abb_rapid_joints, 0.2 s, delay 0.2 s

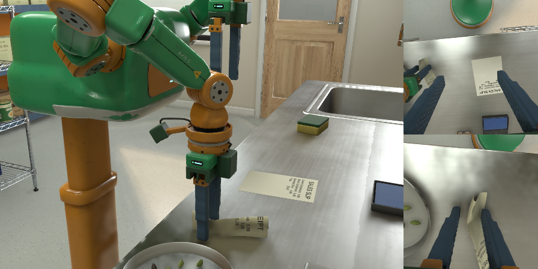R joints -50 135 28 120 102 -50 56, 318 -207 16, 0 2 -100, 2 100 2, 31. L joints 128 0 -88 83 -52 97 -95, 277 -37 225, 0 0 -100, 0 100 0, 80. Torso joints 832. Camera 542 -748 374, -38 87 -33, 91 40 1
T_ROB_R: MoveAbsJ [-50.3,135.3,27.9,119.9,102.5,-49.9,56.3], vmax, fine, tool0;
T_ROB_R: g_MoveTo 31.4;
T_ROB_L: MoveAbsJ [128.3,0.4,-87.6,82.6,-52.1,96.7,-94.5], vmax, fine, tool0;
T_ROB_L: g_MoveTo 80.0;
Set_torso [832.1];

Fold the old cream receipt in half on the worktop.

T_ROB_R: MoveAbsJ [-49.6,137.2,30.7,118.4,105.8,-52.1,53.8], vmax, fine, tool0;
T_ROB_R: g_MoveTo 63.4;
T_ROB_L: MoveAbsJ [128.3,0.5,-87.6,82.7,-52.1,96.7,-94.5], vmax, fine, tool0;
